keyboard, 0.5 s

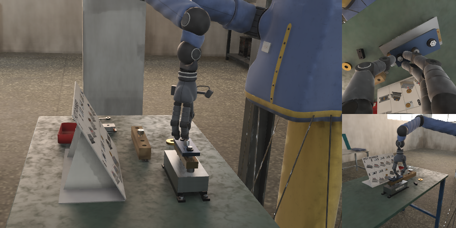R 65 449 1299, 0 100 -1, -32 -1 -95, 16, tips 0 -20 176, 15 19 178, -15 18 178. Base. Camera 604, 2 29 96, 100 -5 0

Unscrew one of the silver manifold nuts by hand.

> e6 x16 thumb 0 10 0 index 0 -5 -1 middle 0 -9 0
